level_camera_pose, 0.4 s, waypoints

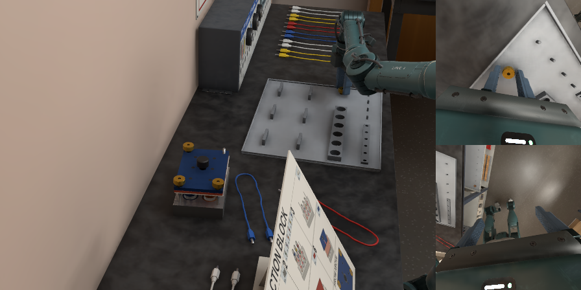R 781 562 1644, 0 100 0, 94 0 35, 110. L 390 863 1744, 0 100 0, 30 0 -95, 34. Base. Camera 889, 1 52 85, 100 -2 0
R695640661500600500594500535110 L597716686500600500530500405034 B500500500

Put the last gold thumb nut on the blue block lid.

L597716686501600500531500405018 B500500499
